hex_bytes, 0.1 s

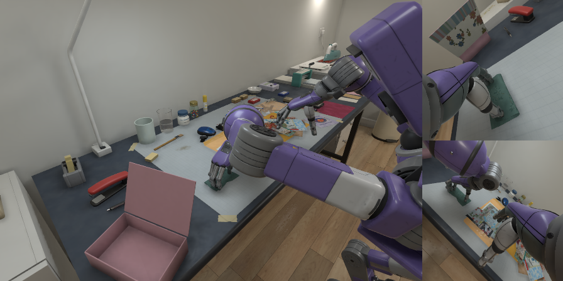R 280 364 681, 1 100 0, -87 1 50, 96, tips 15 -12 123, 21 106 124, 4 106 125, -13 107 122. L 20 509 611, -1 100 0, 66 1 75, 71, tips 14 -4 126, 21 -90 126, 4 -90 125, -13 -91 122. Camera 526, -2 51 86, 100 4 0

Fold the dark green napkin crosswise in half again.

8008008008008008000008008008008008008008008008008008008008008008008008008003037F98197F8800800800800800800800800800
